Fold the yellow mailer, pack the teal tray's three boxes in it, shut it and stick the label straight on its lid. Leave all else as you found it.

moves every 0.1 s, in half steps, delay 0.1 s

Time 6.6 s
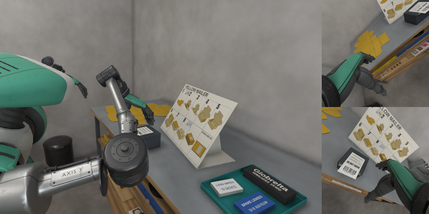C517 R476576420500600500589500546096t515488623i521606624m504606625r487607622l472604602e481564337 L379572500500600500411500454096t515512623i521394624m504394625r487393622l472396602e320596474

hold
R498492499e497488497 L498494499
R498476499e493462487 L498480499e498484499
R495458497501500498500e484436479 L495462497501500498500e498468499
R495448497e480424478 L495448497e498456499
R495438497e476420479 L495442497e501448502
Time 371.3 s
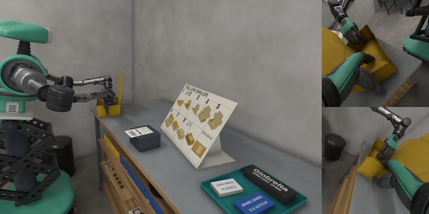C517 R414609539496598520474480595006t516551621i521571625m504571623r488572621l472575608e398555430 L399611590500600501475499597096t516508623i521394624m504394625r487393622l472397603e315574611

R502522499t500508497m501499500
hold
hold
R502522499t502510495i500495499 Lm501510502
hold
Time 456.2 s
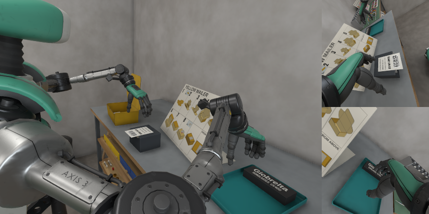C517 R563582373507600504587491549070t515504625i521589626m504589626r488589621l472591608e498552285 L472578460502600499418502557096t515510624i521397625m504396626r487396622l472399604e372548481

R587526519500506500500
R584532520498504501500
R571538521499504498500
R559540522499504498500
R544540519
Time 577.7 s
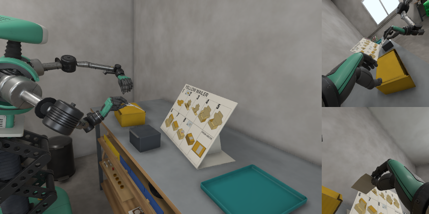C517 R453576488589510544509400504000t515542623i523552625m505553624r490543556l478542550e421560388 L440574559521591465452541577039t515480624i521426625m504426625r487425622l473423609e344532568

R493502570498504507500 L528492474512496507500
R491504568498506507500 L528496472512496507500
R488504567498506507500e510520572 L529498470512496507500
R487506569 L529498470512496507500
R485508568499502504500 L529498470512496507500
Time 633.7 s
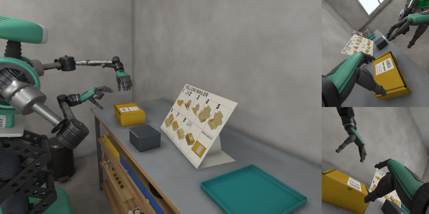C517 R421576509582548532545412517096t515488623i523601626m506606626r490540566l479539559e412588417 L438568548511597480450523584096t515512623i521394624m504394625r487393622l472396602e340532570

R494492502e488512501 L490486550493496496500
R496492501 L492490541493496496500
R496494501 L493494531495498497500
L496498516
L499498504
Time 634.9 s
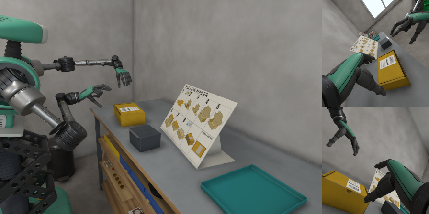C517 R419574509582548531545412517096t515488623i523601626m506606626r490540566l479539559e410591417 L435564561516595474449531580096t515512623i521394624m504394625r487393622l472396602e339533572

R498498499
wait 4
L498500501
hold
hold
hold
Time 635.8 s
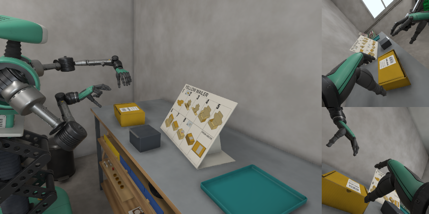C517 R419573509582548532545412517096t515488623i523601626m506606626r490540566l479539559e410591418 L435564561516595474449531580096t515512623i521394624m504394625r487393622l472396602e338533572

hold
hold
hold
hold
hold
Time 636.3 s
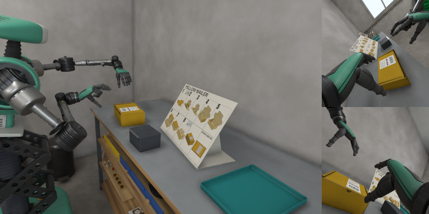C517 R419573509582548532545412517096t515488623i523601626m506606626r490540566l479539559e410591418 L435564561516595474449531580096t515512623i521394624m504394625r487393622l472396602e338533572

hold
hold
hold
hold
hold
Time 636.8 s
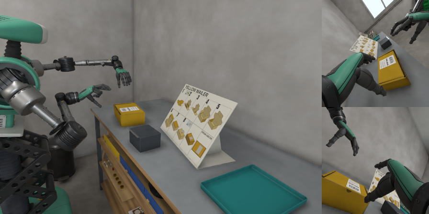C517 R419573509582548532545412517096t515488623i523601626m506606626r490540566l479539559e410591418 L435564561516595474449531580096t515512623i521394624m504394625r487393622l472396602e338533572

done
